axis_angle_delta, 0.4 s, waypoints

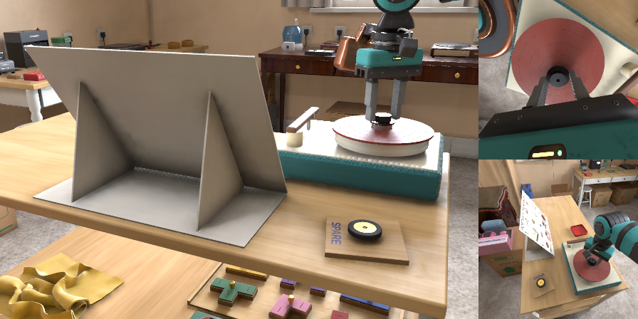R 601 11 123, 0 0 -100, 84 54 0, 43. Camera 604 861 341, 30 -88 -36, -95 -32 -2

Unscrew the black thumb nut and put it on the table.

position: 0.0 -0.1 0.0; rotation: 0.00 0.00 -1.00 39.3
